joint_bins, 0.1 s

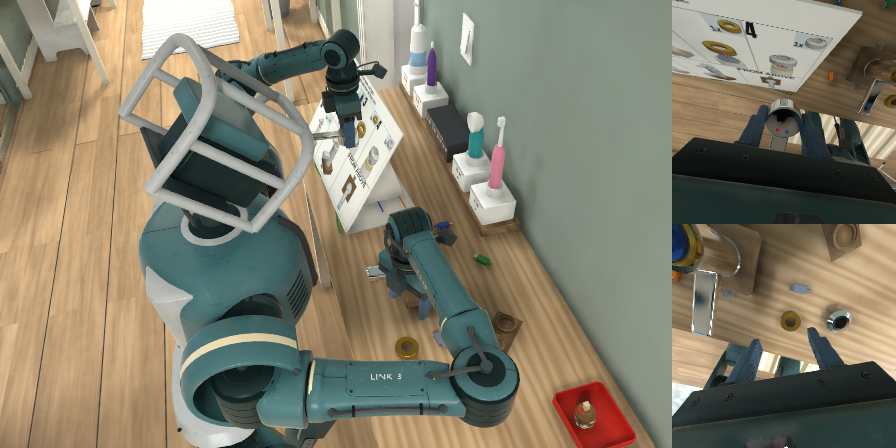R joints 89 15 -90 114 -91 90 -116, 332 10 136, 0 1 -100, 56 -83 0, 64. L joints -20 87 48 126 106 -115 41, 288 388 264, -1 0 -100, 6 -100 0, 44. Torso joints 432. Base. Camera 163 -657 1062, 5 70 -71, 98 -16 -9

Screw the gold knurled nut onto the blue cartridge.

124 132 124 131 122 124 118 148 128 128 128 128 128 128 128 79 128 128 128 128
